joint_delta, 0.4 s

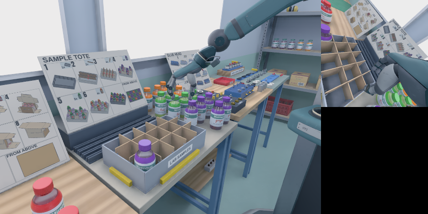R joints 38 13 114 15 1, 491 -313 170, 1 0 -100, 79 -62 0, 50, tips 15 14 124, 21 79 126, 4 79 125. Torso joints 610. Base. Camera 888 293 412, -42 -83 -37, -90 44 3

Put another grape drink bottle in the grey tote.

R597475534491496499t500500500i500500500m500500500 B500500500
